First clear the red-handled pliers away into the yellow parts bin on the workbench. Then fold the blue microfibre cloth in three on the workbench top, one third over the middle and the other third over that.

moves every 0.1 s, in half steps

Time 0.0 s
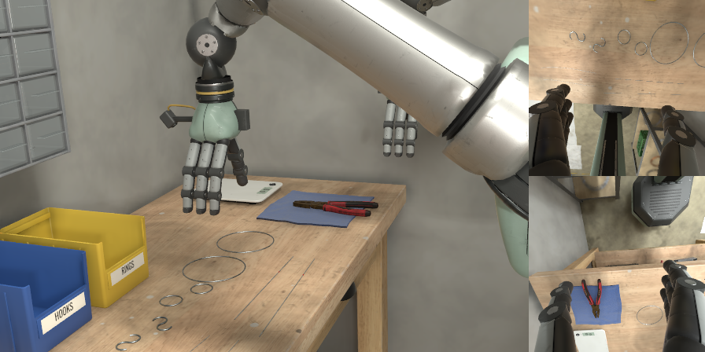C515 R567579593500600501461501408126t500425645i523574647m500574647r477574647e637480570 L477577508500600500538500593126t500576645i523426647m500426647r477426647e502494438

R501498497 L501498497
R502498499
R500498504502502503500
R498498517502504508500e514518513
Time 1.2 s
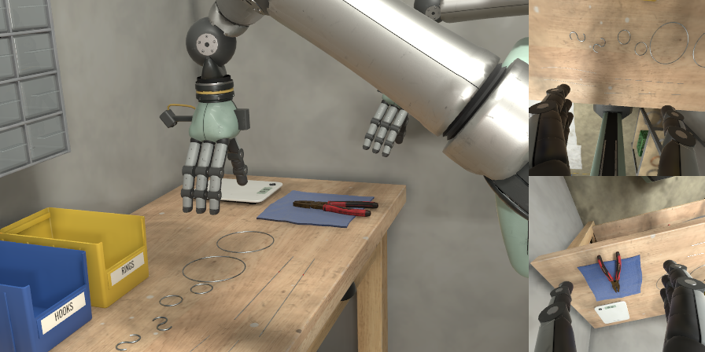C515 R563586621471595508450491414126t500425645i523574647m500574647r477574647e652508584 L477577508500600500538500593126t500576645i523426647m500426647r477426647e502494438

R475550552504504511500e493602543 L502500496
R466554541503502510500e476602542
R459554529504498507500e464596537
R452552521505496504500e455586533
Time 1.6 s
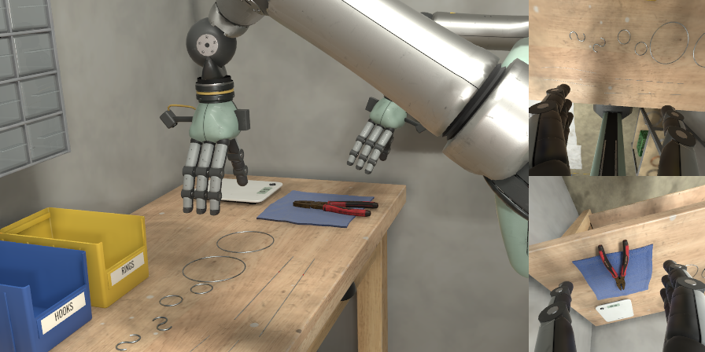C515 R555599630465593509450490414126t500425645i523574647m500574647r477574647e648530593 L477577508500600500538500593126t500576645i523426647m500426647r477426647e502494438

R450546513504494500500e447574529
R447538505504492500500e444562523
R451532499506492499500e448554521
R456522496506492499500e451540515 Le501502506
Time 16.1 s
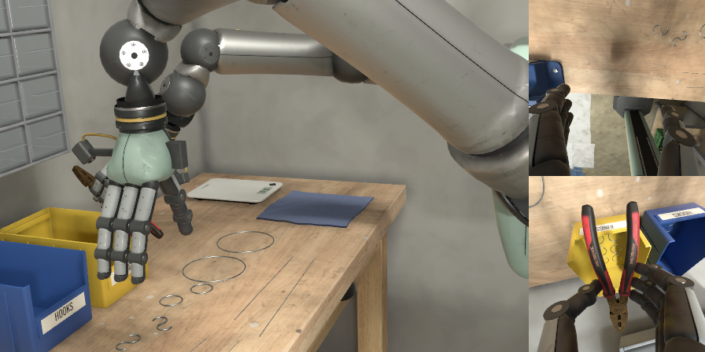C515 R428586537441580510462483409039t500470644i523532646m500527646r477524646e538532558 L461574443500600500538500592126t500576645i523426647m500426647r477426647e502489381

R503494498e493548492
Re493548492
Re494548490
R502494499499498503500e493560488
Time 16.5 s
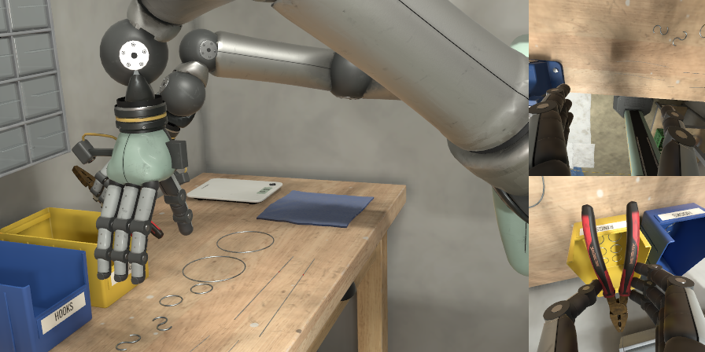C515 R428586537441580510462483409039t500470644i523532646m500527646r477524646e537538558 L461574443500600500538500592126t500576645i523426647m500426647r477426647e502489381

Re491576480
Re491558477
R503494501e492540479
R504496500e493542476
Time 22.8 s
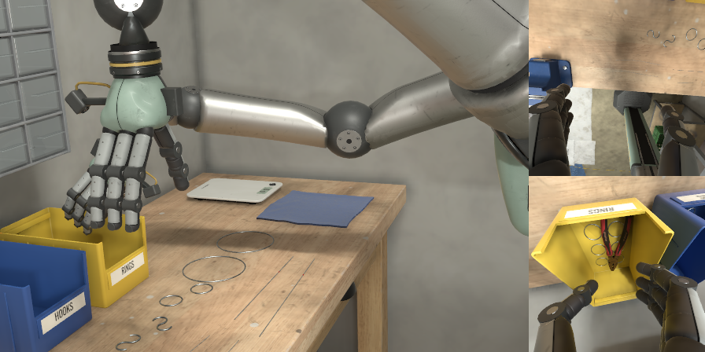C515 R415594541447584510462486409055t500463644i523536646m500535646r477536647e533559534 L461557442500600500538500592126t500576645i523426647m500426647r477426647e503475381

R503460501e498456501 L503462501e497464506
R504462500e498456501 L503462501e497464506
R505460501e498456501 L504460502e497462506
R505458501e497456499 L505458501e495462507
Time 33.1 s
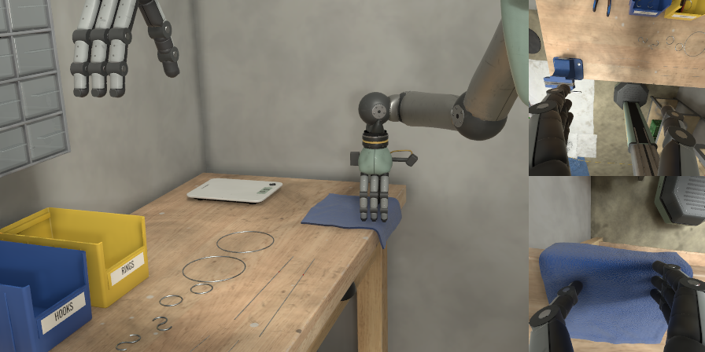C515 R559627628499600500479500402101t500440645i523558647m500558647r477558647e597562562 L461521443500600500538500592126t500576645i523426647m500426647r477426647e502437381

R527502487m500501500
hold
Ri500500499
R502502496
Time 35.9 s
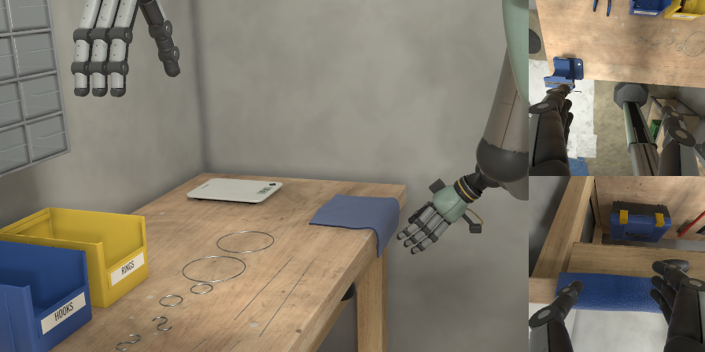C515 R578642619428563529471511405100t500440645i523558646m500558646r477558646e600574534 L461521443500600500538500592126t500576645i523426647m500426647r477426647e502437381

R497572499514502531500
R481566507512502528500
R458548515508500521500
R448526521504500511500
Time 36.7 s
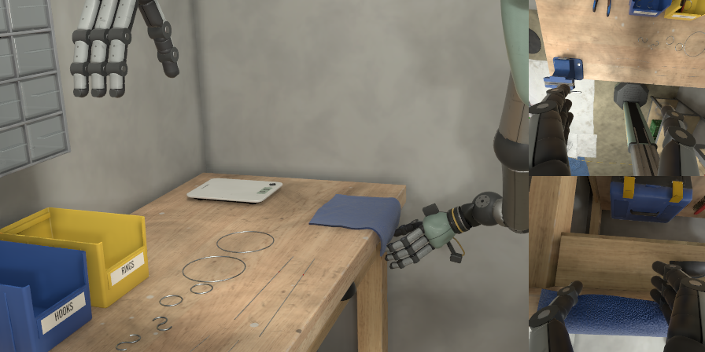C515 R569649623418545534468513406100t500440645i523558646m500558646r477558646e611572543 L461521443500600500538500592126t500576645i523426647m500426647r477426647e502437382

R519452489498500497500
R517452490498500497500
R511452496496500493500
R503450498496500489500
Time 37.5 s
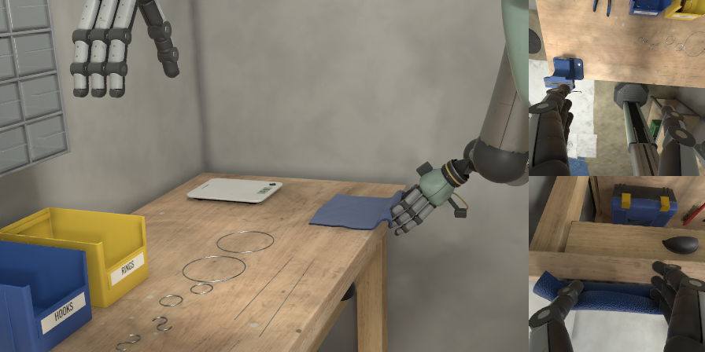C515 R569628623429564530470511405100t500440645i523558646m500558646r477558646e598574533 L461521443500600500538500592126t500576645i523426647m500426647r477426647e502437382

R470458513488498472500
R467464515487500470500
R472462512486500469500
R482456508485500467500
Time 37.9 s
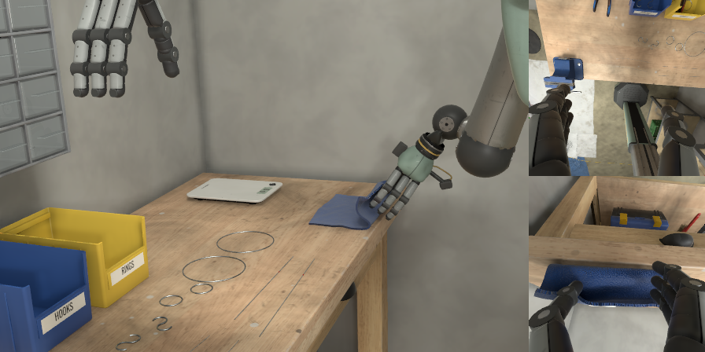C515 R563621625446581522473508404100t500440645i523558646m500558646r477558646e592572536 L461521443500600500538500592126t500576645i523426647m500426647r477426647e502437382

R491456505488500468500
R494462501489500474500
R496476498493500483500
hold
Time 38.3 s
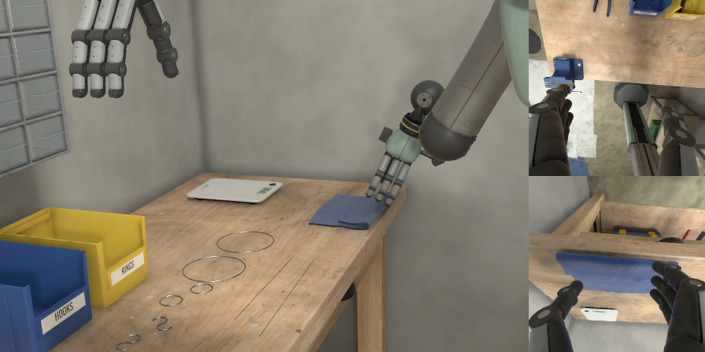C515 R562615626460590517474506404100t500440645i523558646m500558646r477558646e577565542 L461521443500600500538500592126t500576645i523426647m500426647r477426647e502437382

hold
hold
R495498499487536501500e525524464
R486498496474572499500
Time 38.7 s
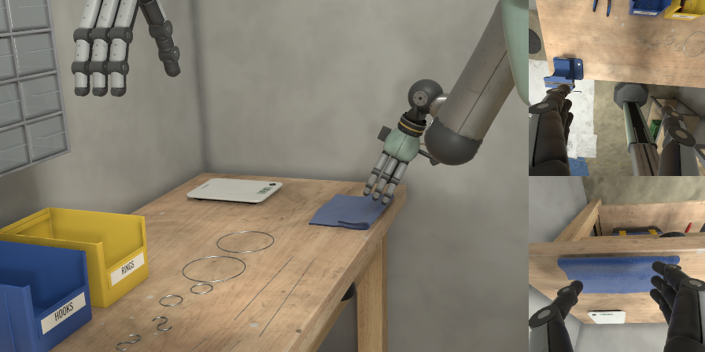C515 R561615626464592517456499410100t500440645i523558646m500558646r477558646e579567539 L461521443500600500538500592126t500576645i523426647m500426647r477426647e502437381

R484500493470586497500
R485498495472586496500
R486500496473586497500
R488502500471586498500
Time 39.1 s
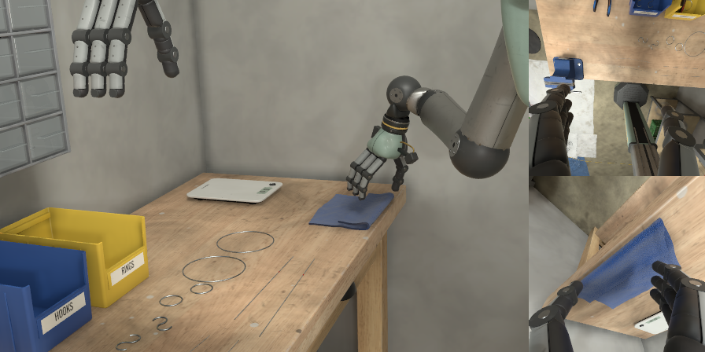C515 R558615626478596516411486457100t500440645i523558646m500558646r477558646e588572533 L461521443500600500538500592126t500576645i523426647m500426647r477426647e502437381

R489502502470586497500
R488502503473584497500
R490504503476586498500
R489506502480588498500
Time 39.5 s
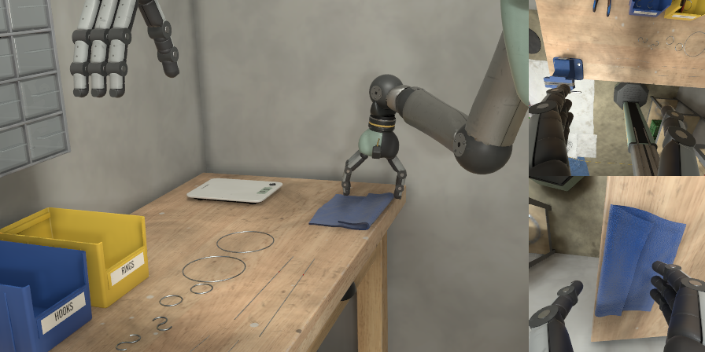C515 R555616626488599507404486524100t500440645i523558646m500558646r477558646e591571538 L461521443500600500538500592126t500576645i523426647m500426647r477426647e502437381

R490506503487588498500
R493506504492588498500
R491508505492590498500
R491510508492590498500
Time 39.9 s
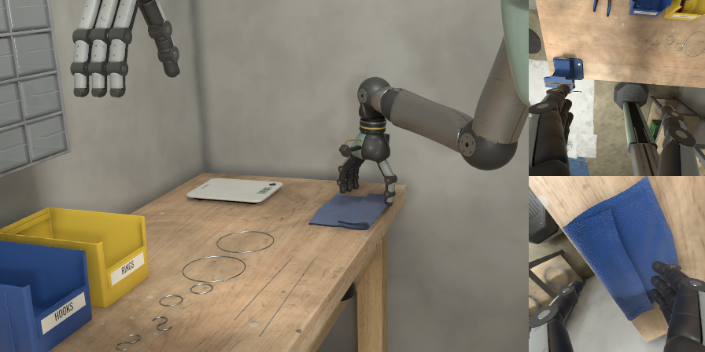C515 R553618628494600505440492580100t500440645i523558646m500558646r477558646e595571542 L461521443500600500538500592126t500576645i523426647m500426647r477426647e502437381

R491512508494588497500
R492510510494588497500
R493510509492590498500
R492510507494584497500
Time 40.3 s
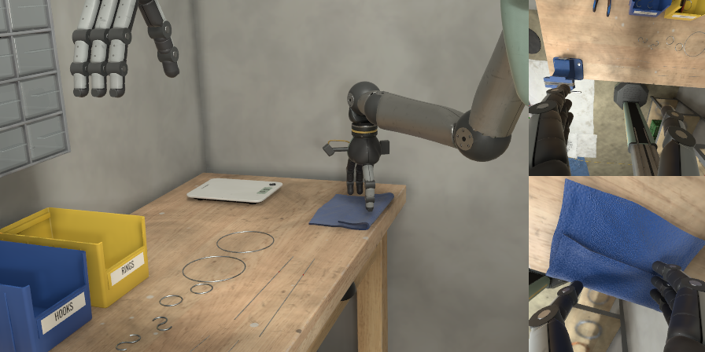C515 R551621630500600501503499600100t500440645i523558646m500558646r477558646e595568548 L461521443500600500538500592126t500576645i523426647m500426647r477426647e502437381

R496506505496552498500
hold
hold
R502496496
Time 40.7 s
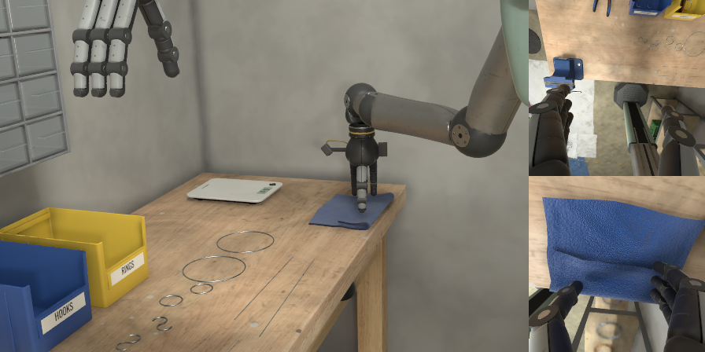C515 R551622630501600500518500598100t500440645i523558646m500558646r477558646e593567551 L461521443500600500538500592126t500576645i523426647m500426647r477426647e502437381

hold
R501498497500500500500
R502504499
R502508499
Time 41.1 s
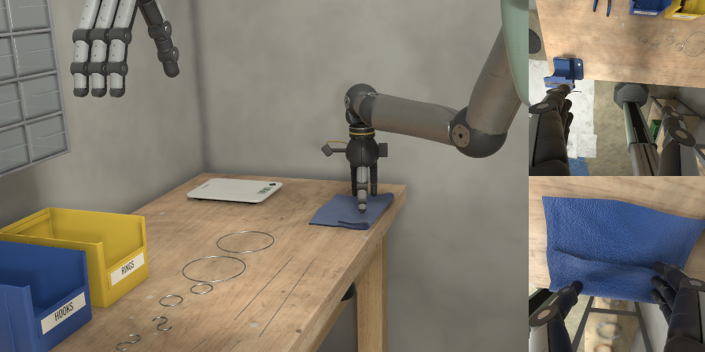C515 R551622630501600500518500598100t500440645i523558646m500558646r477558646e593567551 L461521443500600500538500592126t500576645i523426647m500426647r477426647e502437381

R502510499
R501508497
R501508497
R502510499
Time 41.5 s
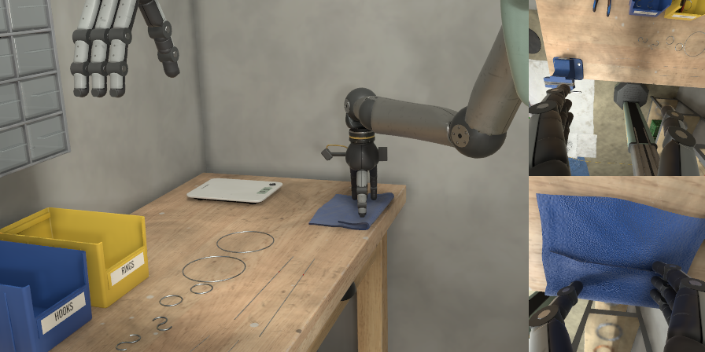C515 R551625630501600500518500598100t500440645i523558646m500558646r477558646e593567550 L461521443500600500538500592126t500576645i523426647m500426647r477426647e502437381

R502510499
R502510499
R502510499
R502498499
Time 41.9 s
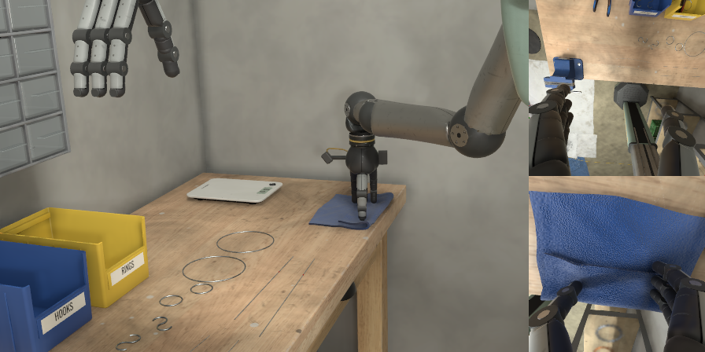C515 R551626630501600500518500598100t500440645i523558646m500558646r477557646e593567550 L461521443500600500538500592126t500576645i523426647m500426647r477426647e502437381

Rt500501500m500501500r500501500
hold
hold
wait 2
Rt500501500
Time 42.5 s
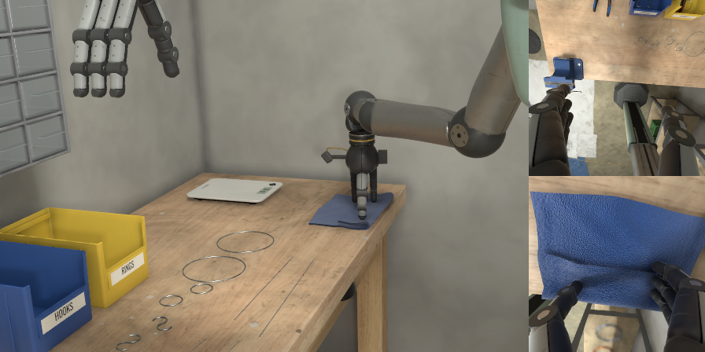C515 R551626630501600500518500598100t500440645i523558646m500558646r477558646e593567550 L461521443500600500538500592126t500576645i523426647m500426647r477426647e502437381

R491500501500490500500
R475500505500474500500t500502500m500499500
R465500511501466502500m500499500r500500501
R461502513501464502500
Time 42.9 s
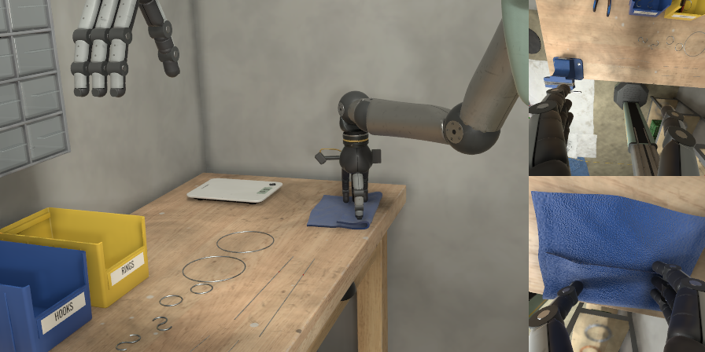C515 R546626632500600500503500600099t500441645i523558646m500558646r477558647e590565552 L461521443500600500538500592126t500576645i523426647m500426647r477426647e502437381

R465500511500464500500r500499500
R468500509500464500500t500501501r500499500
R475502508501462502500
R481500504501464502500t500500501m500500501
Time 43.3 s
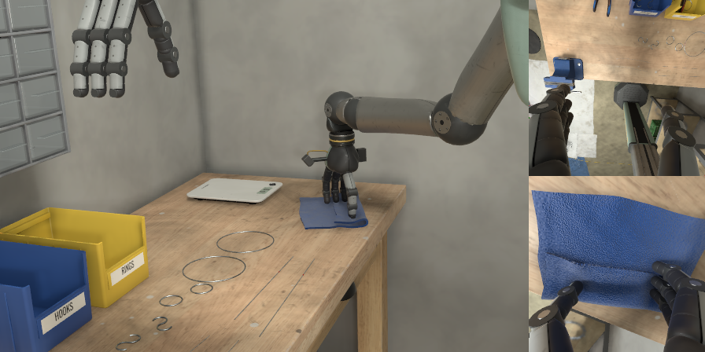C515 R539627634500600501475500597099t500440645i523558646m500558646r477557647e586562556 L461521443500600500538500592126t500576645i523426647m500426647r477426647e502437381

R485500502501464502500
R486502504500462500500
R488502503500464500500t500502500
R489502502500464500500
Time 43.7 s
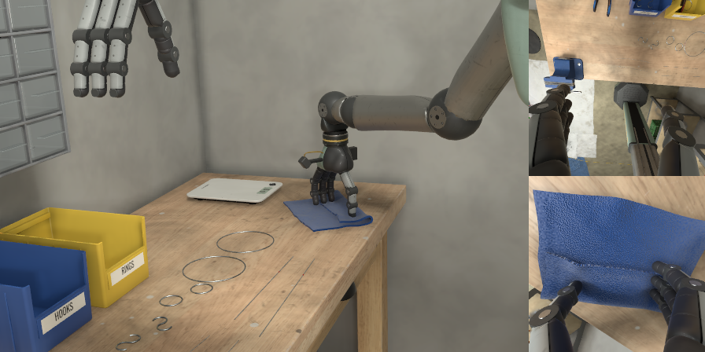C515 R535626635500600501450499586100t500440645i523558646m500558647r477557647e584560559 L461521443500600500538500592126t500576645i523426647m500426647r477426647e502437381

R493502500500462500500
R496502500500462500500
R499502498500464500500m500499499r500500499
R501502497500464500500
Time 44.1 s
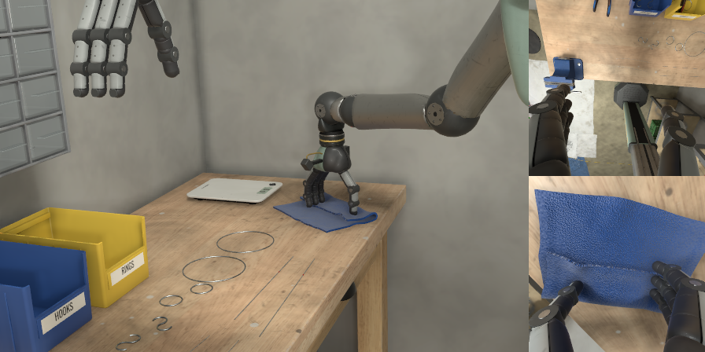C515 R534626635500600501428500569099t500441645i523558646m500558647r477557647e584559560 L461521443500600500538500592126t500576645i523426647m500426647r477426647e502437381

R503502498498462501500
R503502498498462501500r500501500
R503502498501462502500
R505502497501462502500
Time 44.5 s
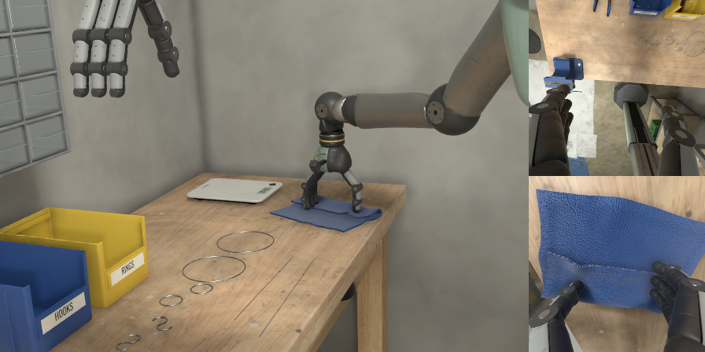C515 R534627635500600501411499546099t500441645i523558646m500557646r477557646e585558561 L461521443500600500538500592126t500576645i523426647m500426647r477426647e502437381

R507502496500462500500
R508502498500464500500
R508502498500464500500
R510502497500462500500m500500501
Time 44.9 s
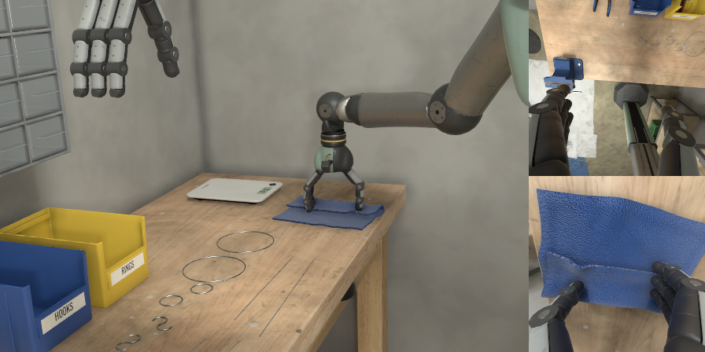C515 R534626635499600501402499520098t500441645i523558646m500557646r477558646e586558562 L461521443500600500538500592126t500576645i523426647m500426647r477426647e502437381

R510502497500462500500r500500501
R511502496500464500500t500499500
R511504496500464500500r500500501
R512504497500462500500
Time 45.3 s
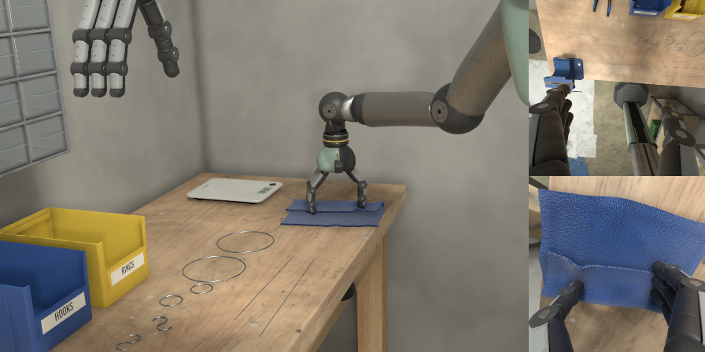C515 R536626634499600501400499493100t500441645i523558646m500559647r477558647e587558563 L461521443500600500538500592126t500576645i523426647m500426647r477426647e502437381

R514502496499462498500m500498500
R513502495497464499500
R513504495497464499500
R514504496500462500500t500499500
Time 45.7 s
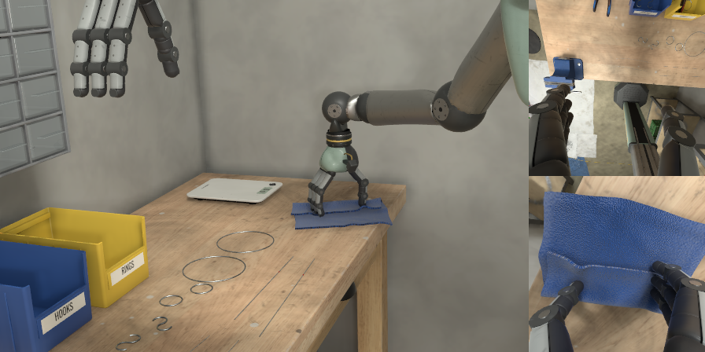C515 R538626634499600500406499466099t500441645i523558646m500558647r477558647e588557564 L461521443500600500538500592126t500576645i523426647m500426647r477426647e502437381

R514502496500462500500
R516502495499462498500
R516502495499462498500r500499499
R519502496500462500500
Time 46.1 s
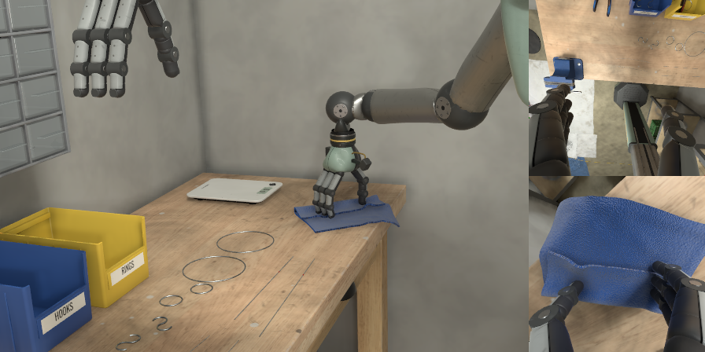C515 R540626633499600500420500441099t500441645i523558646m500558647r477558647e590557566 L461521443500600500538500592126t500576645i523426647m500426647r477426647e502437381

R522502494500464500500
R525502492499464498500t500499500
R525502492499462498500
R526502494500462500500
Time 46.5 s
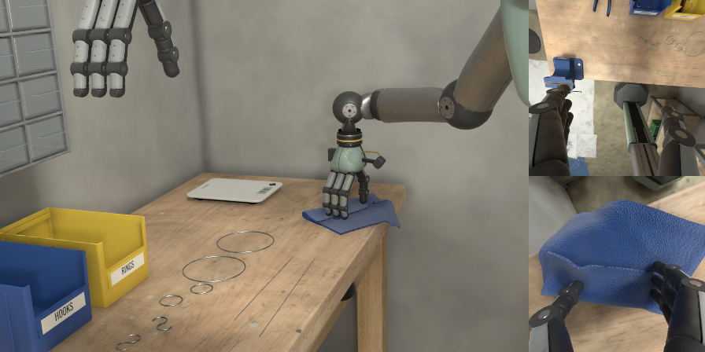C515 R544626632499600500439499421099t500441645i523558646m500558647r477557646e593557567 L461521443500600500538500592126t500576645i523426647m500426647r477426647e502437381

R528502493500464500500t500498500
R528502493499464498500r500501501
R527502491499464498500
R530502492499464498500
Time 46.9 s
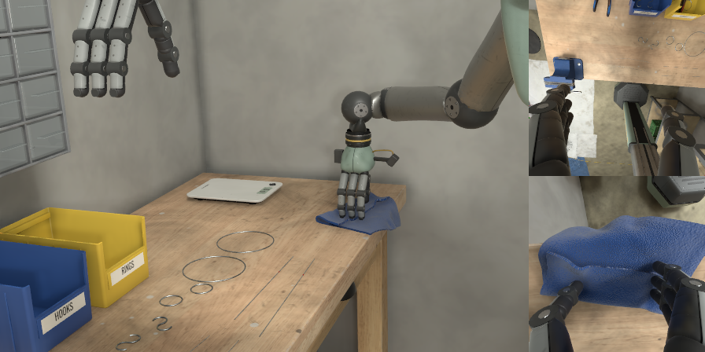C515 R549626631499600500463499407100t500440645i523558646m500557647r477558647e595557567 L461521443500600500538500592126t500576645i523426647m500426647r477426647e502437381

R530502492499464498500
R532502491500462500500
R532502488502472499500
R534502487501486497500t500500499
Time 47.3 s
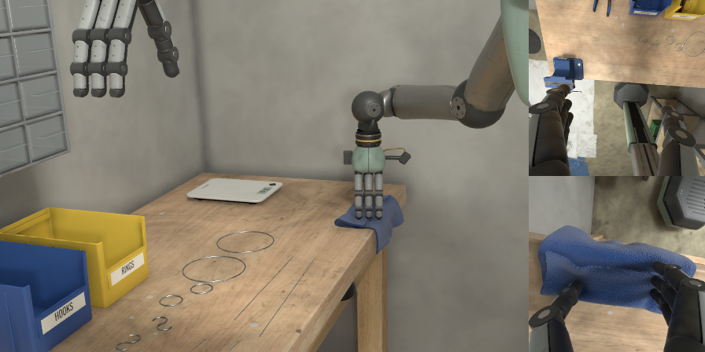C515 R555626630499600500487500401100t500440645i523558646m500557647r477557647e599557568 L461521443500600500538500592126t500576645i523426647m500426647r477426647e502437381

R526502489499494498500m500499501
R515502494t500501500
Rr500501499
hold
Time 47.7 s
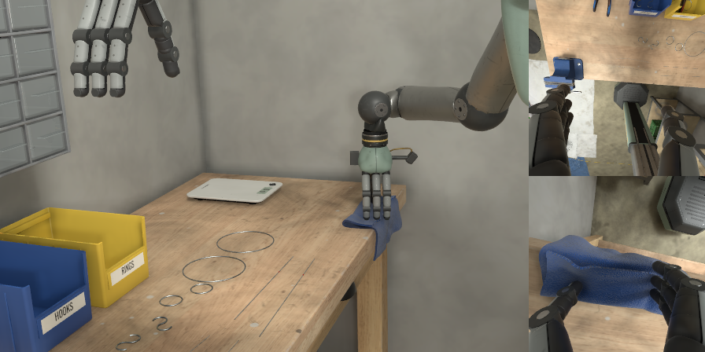C515 R557626629499600499490499401100t500440645i523558646m500557647r477557647e599558567 L461521443500600500538500592126t500576645i523426647m500426647r477426647e502437381

Re497506490
hold
Rt500501500r500501500
Rm500500499
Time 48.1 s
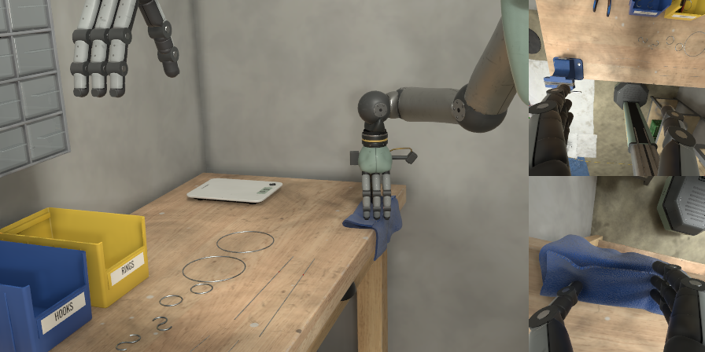C515 R557626629499600499490499400100t500440645i523558646m500557647r477558646e598559566 L461521443500600500538500592126t500576645i523426647m500426647r477426647e502437381

R506488494504508507500
R513472490507518517500
R528474484510518524500m500501500
R539486479513512530500
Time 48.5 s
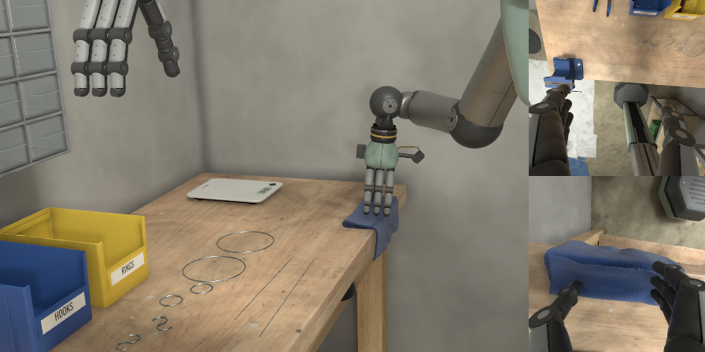C515 R559623627488599504481501402099t500441645i523558646m500557646r477558646e593565554 L461521443500600500538500592126t500576645i523426647m500426647r477426647e502437381

R548498479515508533500
R553504480513504534500
R553508480513504534500
R550512482514504536500
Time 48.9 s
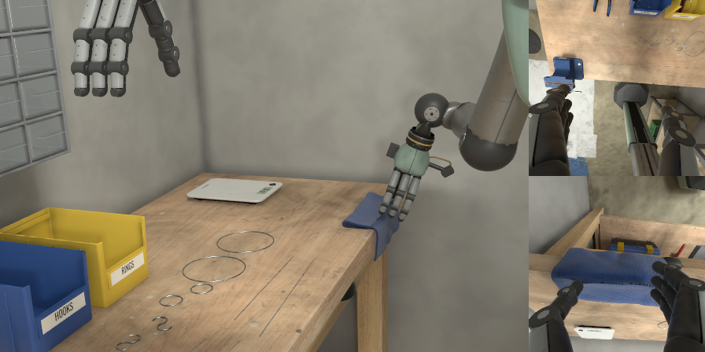C515 R569624623464592514476506403100t500441645i523558646m500558646r477558646e595571540 L461521443500600500538500592126t500576645i523426647m500426647r477426647e502437381

R545522483513504534500
R537534483513502534500
R527552487513500534500
R518566492514500536500
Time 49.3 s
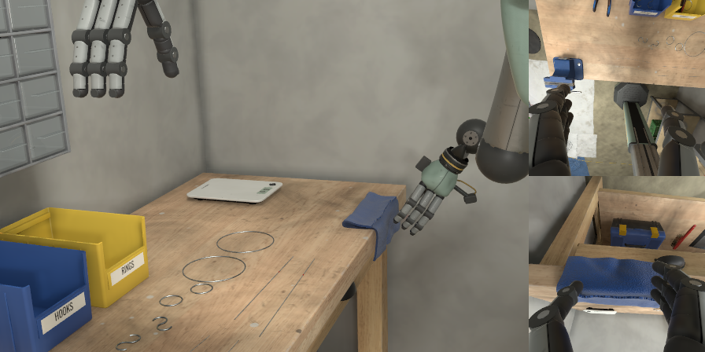C515 R576631620442578523473509404100t500441645i523558646m500558646r477558646e601575532 L461521443500600500538500592126t500576645i523426647m500426647r477426647e502437382

R515576494516500535500
R513578495516502535500
R500574500515502533500
R485568506513500530500
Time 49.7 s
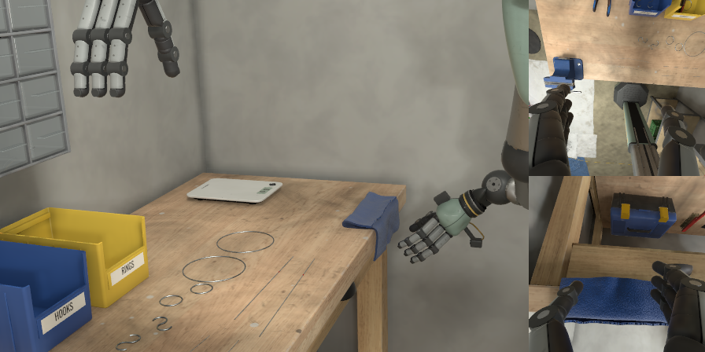C515 R577647620424556531470512405100t500441645i523558646m500558646r477558646e612575535 L461521443500600500538500592126t500576645i523426647m500426647r477426647e502437382

R464552514509500523500
R447532520505500513500
R455504517503500505500
R481480507501500502500
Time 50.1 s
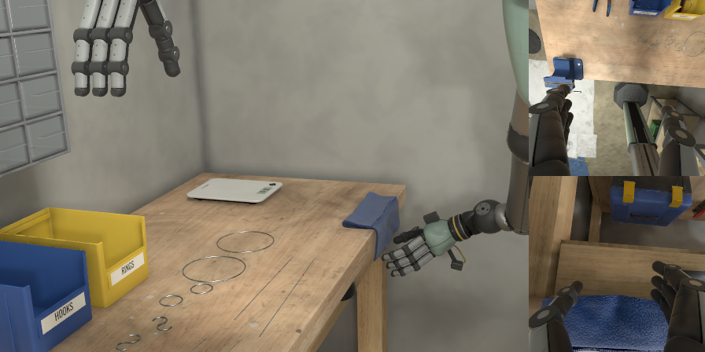C515 R568654624417545534469513406100t500441645i523558646m500558646r477558646e618570548 L461521443500600500538500592126t500576645i523426647m500426647r477426647e502437382

R501464495
R515454489499500498500
R521450488498500497500
R520450491497500495500
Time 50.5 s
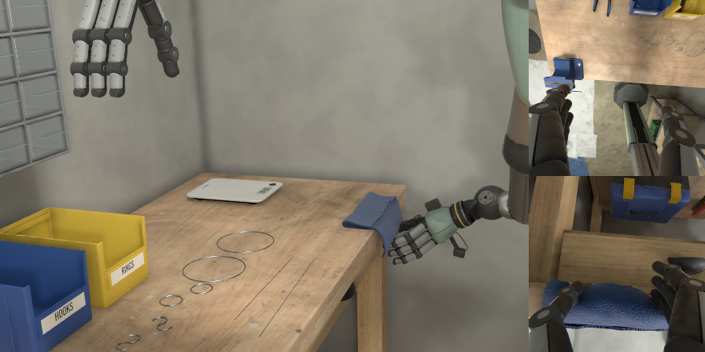C515 R570646623418547534469513406100t500441645i523558646m500558646r477558646e613574539 L461521443500600500538500592126t500576645i523426647m500426647r477426647e502437382

R513450495496500493500
R503450498498500492500
R496448500496500489500
R489448502493500483500
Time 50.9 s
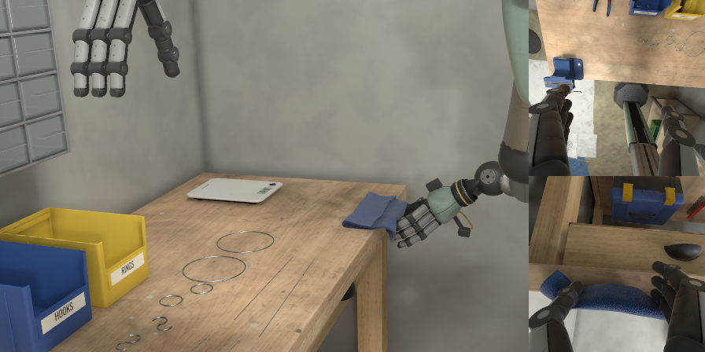C515 R572635622422554532469512406100t500441645i523558646m500558646r477558646e609575532 L461521443500600500538500592126t500576645i523426647m500426647r477426647e502437382

R484450505491500480500
R479452508491500477500
R472456512489500474500
R468460512488500472500
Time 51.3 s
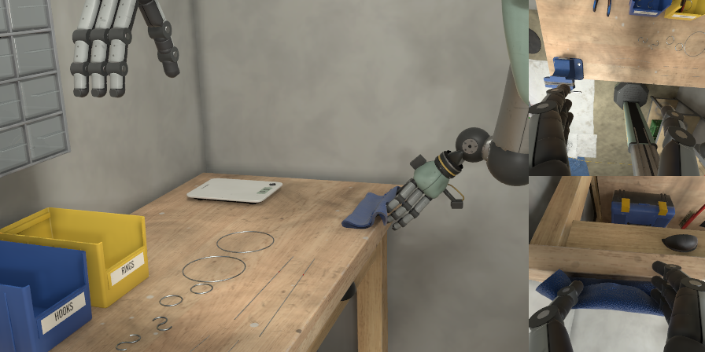C515 R567626624433569528471510405100t500441645i523558646m500558646r477558646e603575531 L461521443500600500538500592126t500576645i523426647m500426647r477426647e502437382

R472460512487500470500
R480458509486500469500
R487456510488500468500
R490462506486498469500 Le499500503
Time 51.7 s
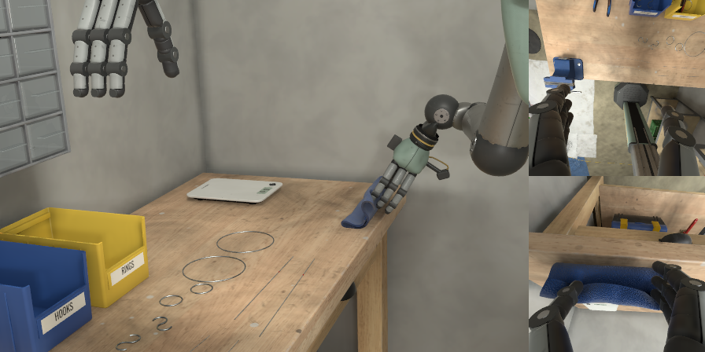C515 R563617626452585521473508404100t500441645i523558646m500558646r477558646e599571539 L461521443500600500538500592126t500576645i523426647m500426647r477426647e502436381

R495478496490498478500e337454519
hold
Re481490499
Re506504499
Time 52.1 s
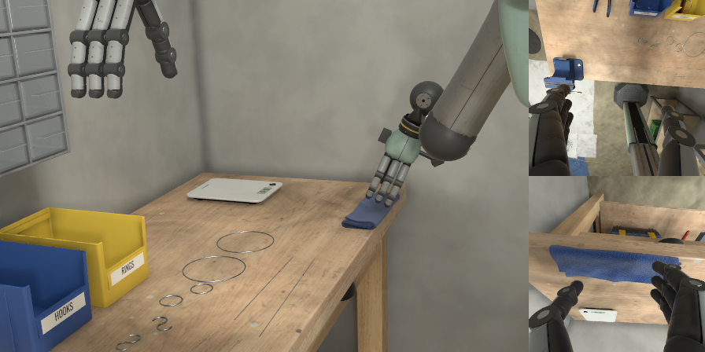C515 R561615626460590516474506404100t500441645i523558646m500558646r477558646e577565542 L460521443500600500538500592126t500576645i523426647m500426647r477426647e502437382

Re502502499
Re502502499
Re505502501
R499498498
